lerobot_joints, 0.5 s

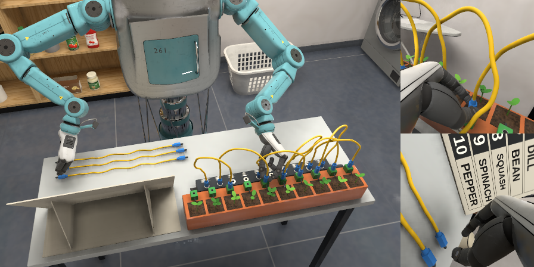R joints 51 78 -89 123 2 -72 65, 391 -450 54, 3 -57 -82, 100 1 3, 12, tips 15 27 124, 16 66 125, 6 43 74. L joints 42 41 -54 99 2 -56 125, 611 216 112, 55 -49 -68, -67 -74 -2, 0, tips 16 -38 124, 16 -61 125, 6 -45 64. Torso joints 332. Base. Camera 1203 -108 987, -68 13 -72, 20 98 -1
{"right_j1.pos": 51.3, "right_j2.pos": 78.1, "right_j3.pos": -88.5, "right_j4.pos": 123.2, "right_j5.pos": 2.0, "right_j6.pos": -71.8, "right_j7.pos": 64.6, "right_grip.pos": 12, "right_thumb_x.pos": 15.1, "right_thumb_y.pos": 27.3, "right_thumb_z.pos": 123.9, "right_index_x.pos": 15.5, "right_index_y.pos": 65.5, "right_index_z.pos": 125.3, "right_middle_x.pos": 6.4, "right_middle_y.pos": 43.1, "right_middle_z.pos": 74.1, "left_j1.pos": 42.2, "left_j2.pos": 41.3, "left_j3.pos": -54.4, "left_j4.pos": 99.4, "left_j5.pos": 1.7, "left_j6.pos": -56.4, "left_j7.pos": 125.0, "left_grip.pos": 0, "left_thumb_x.pos": 16.3, "left_thumb_y.pos": -38.2, "left_thumb_z.pos": 123.7, "left_index_x.pos": 15.8, "left_index_y.pos": -61.4, "left_index_z.pos": 125.0, "left_middle_x.pos": 6.3, "left_middle_y.pos": -44.6, "left_middle_z.pos": 63.7, "t1.pos": 332.0, "forward.pos": 0.0, "left.pos": 0.0, "turn_left.pos": 0.0}

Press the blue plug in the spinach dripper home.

{"right_j1.pos": 51.3, "right_j2.pos": 78.2, "right_j3.pos": -88.5, "right_j4.pos": 123.3, "right_j5.pos": 1.9, "right_j6.pos": -71.9, "right_j7.pos": 64.6, "right_grip.pos": 13, "right_thumb_x.pos": 15.4, "right_thumb_y.pos": 27.2, "right_thumb_z.pos": 123.8, "right_index_x.pos": 15.4, "right_index_y.pos": 65.7, "right_index_z.pos": 125.3, "right_middle_x.pos": 6.1, "right_middle_y.pos": 43.4, "right_middle_z.pos": 73.6, "left_j1.pos": 42.2, "left_j2.pos": 41.5, "left_j3.pos": -54.2, "left_j4.pos": 100.0, "left_j5.pos": 2.4, "left_j6.pos": -57.2, "left_j7.pos": 124.5, "left_grip.pos": 1, "left_thumb_x.pos": 17.5, "left_thumb_y.pos": -55.2, "left_thumb_z.pos": 115.7, "left_index_x.pos": 18.8, "left_index_y.pos": -41.3, "left_index_z.pos": 117.0, "left_middle_x.pos": 6.3, "left_middle_y.pos": -43.6, "left_middle_z.pos": 66.7, "t1.pos": 331.7, "forward.pos": 0.0, "left.pos": 0.1, "turn_left.pos": 0.0}
